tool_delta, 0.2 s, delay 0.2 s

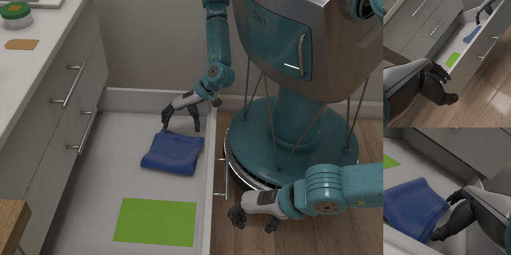R -39 885 890, -9 98 -20, -99 -6 13, 90, tips 15 -6 124, 21 100 126, 4 99 125. L 133 732 435, 0 100 0, 94 0 -34, 41, tips 15 -19 124, 21 -74 125, 4 -75 125. Camera 1227, 0 71 71, 100 1 0

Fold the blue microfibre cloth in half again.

R499497513500500501501t500500500i500500500m500501500 L500500500500500500501t500500500i500500500m500500500
